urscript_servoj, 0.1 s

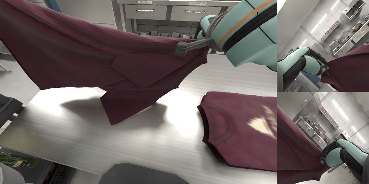R joints 91 48 -45 128 94 -141 132, 508 -77 278, 42 0 -91, 91 0 42, 0, tips 13 37 102, 17 49 105, 5 48 105. L joints 89 133 -55 104 129 -46 14, 453 504 431, 57 0 -82, -82 0 -57, 0, tips 14 -36 103, 18 -48 106, 1 -45 105. Torso joints 181. Base. Head 12 42. Camera 180 19 468, 57 15 -81, 20 -98 -4
servoj([1.5951, 0.8381, -0.7797, 2.2345, 1.6482, -2.4605, 2.3009]) # right
rq_move(255) # right
set_thumb([0.013, 0.037, 0.102]) # right
set_index([0.017, 0.049, 0.105]) # right
set_middle([0.005, 0.048, 0.105]) # right
servoj([1.5454, 2.3207, -0.9651, 1.8097, 2.2478, -0.7989, 0.2483]) # left
rq_move(255) # left
set_thumb([0.014, -0.036, 0.103]) # left
set_index([0.018, -0.048, 0.106]) # left
set_middle([0.001, -0.045, 0.105]) # left
set_torso([0.181])
set_base([0.000, 0.000, 0.0000])
set_head([0.2092, 0.7347])

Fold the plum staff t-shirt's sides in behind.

servoj([1.6021, 0.8426, -0.7835, 2.2418, 1.6589, -2.4663, 2.3136]) # right
set_thumb([0.017, 0.063, 0.086]) # right
set_index([0.017, 0.027, 0.094]) # right
set_middle([0.004, 0.037, 0.099]) # right
servoj([1.5506, 2.3283, -0.9672, 1.8133, 2.2541, -0.8001, 0.2447]) # left
set_thumb([0.018, -0.066, 0.085]) # left
set_index([0.016, -0.023, 0.093]) # left
set_middle([0.004, -0.035, 0.099]) # left
set_base([-0.004, 0.000, 0.0000])
